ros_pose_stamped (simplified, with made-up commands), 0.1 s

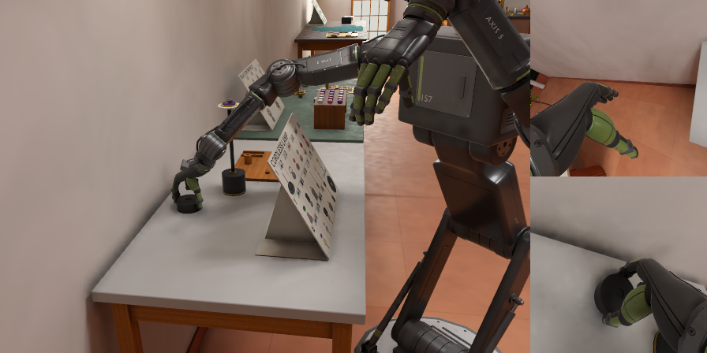R 553 -555 22, 0 0 -100, 36 -93 0, 75, tips 15 3 125, 23 92 126, 6 92 126, -10 40 64, -21 39 57. L 550 215 484, 0 0 -100, -100 0 0, 96, tips 15 12 123, 21 -106 124, 4 -106 125, -13 -107 122, -28 -104 102. Base. Camera 1145 752 708, -51 -76 -40, -82 57 -3
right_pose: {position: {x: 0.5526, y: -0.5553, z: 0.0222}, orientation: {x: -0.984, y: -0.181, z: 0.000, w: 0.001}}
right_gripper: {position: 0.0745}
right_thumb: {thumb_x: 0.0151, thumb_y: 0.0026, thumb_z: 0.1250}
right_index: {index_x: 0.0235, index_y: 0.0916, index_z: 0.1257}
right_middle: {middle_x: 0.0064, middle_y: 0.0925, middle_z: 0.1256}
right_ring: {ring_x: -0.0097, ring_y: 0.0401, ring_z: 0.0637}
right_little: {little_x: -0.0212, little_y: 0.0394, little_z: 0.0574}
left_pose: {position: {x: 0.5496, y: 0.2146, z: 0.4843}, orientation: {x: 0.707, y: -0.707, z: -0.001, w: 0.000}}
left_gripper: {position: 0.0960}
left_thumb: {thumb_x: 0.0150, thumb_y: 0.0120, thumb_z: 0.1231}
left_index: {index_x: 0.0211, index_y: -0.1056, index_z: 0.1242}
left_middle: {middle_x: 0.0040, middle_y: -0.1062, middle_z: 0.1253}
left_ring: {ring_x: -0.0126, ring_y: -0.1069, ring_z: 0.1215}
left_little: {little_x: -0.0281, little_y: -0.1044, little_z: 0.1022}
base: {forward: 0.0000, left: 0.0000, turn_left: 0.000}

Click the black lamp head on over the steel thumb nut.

right_pose: {position: {x: 0.5525, y: -0.5556, z: 0.0221}, orientation: {x: -0.984, y: -0.180, z: 0.000, w: 0.001}}
right_gripper: {position: 0.0588}
right_thumb: {thumb_x: 0.0152, thumb_y: 0.0162, thumb_z: 0.1250}
right_index: {index_x: 0.0235, index_y: 0.0837, index_z: 0.1255}
right_middle: {middle_x: 0.0064, middle_y: 0.0856, middle_z: 0.1246}
right_ring: {ring_x: -0.0097, ring_y: 0.0401, ring_z: 0.0607}
right_little: {little_x: -0.0205, little_y: 0.0393, little_z: 0.0558}
base: {forward: 0.0001, left: 0.0001, turn_left: 0.000}
